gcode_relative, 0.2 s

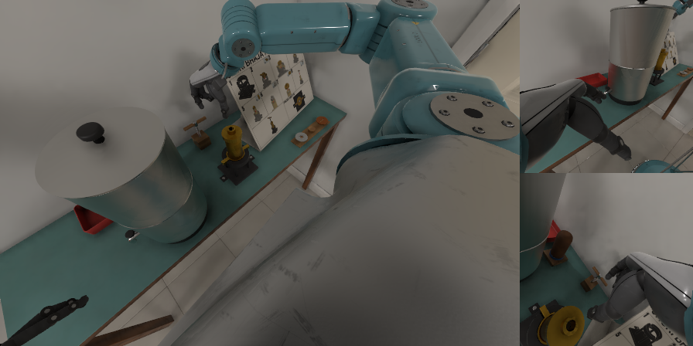R 504 -285 233, 0 0 -100, 98 21 0, 45, tips 15 5 124, 15 87 126, 6 44 75. L 313 205 152, -22 -63 -75, -94 33 0, 96, tips 15 12 123, 21 -106 124, 4 -106 125. Base. Camera 129 -52 569, 35 -40 -85, -76 -65 0

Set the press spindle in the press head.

T1 G91 G1 X39.5 Y1.2 Z-9.6 A0.0 B0.0 C0.0 S29.2
T1 M100 (thumb) 0.0 9.1 0.1
T1 M100 (index) 0.0 -7.0 0.0
